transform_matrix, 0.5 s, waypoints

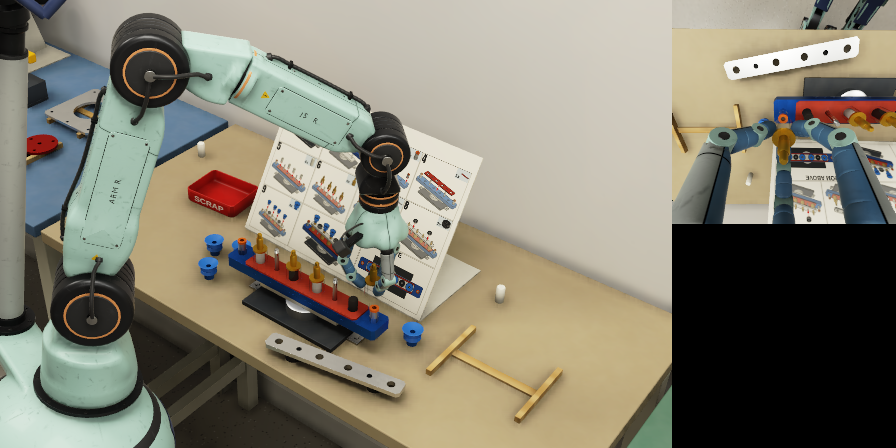R 352 -175 997, -1 1 -100, 24 97 1, 20, tips 0 -19 146, 16 9 146, -15 8 146. Base. Camera -428 -1112 1966, 49 65 -58, 81 -59 2
matrix: -0.970 0.243 -0.006 0.352 0.243 0.970 0.008 -0.175 0.008 0.006 -1.000 0.997; gripper: 0.020; thumb: 0.000 -0.019 0.146; index: 0.016 0.009 0.146; middle: -0.015 0.008 0.146
base: 0.000 0.000 0.000

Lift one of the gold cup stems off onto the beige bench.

matrix: -0.970 0.243 -0.006 0.361 0.243 0.970 0.004 -0.238 0.007 0.003 -1.000 0.899; gripper: 0.005; thumb: 0.000 -0.013 0.144; index: 0.007 0.003 0.141; middle: -0.006 0.003 0.141
